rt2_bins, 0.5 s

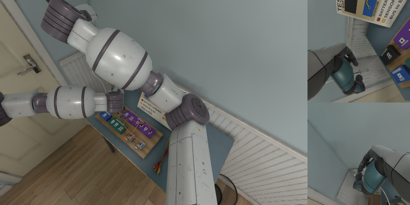R 765 289 639, 40 75 -53, 88 -47 0, 3, tips 26 40 134, 28 70 136, 9 56 78. L 737 234 231, 18 77 -61, -95 29 8, 19, tips 24 -30 134, 25 -86 135, 9 -54 93. Base. Camera 233 -125 910, 60 9 -80, 18 -98 3

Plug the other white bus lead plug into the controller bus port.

0 128 128 128 128 128 128 255 128 128 128 128 128 128 128 128 128 129 131 127 127 129 129 213 128 128 128 128 128 128 128 128 128 128 128 128
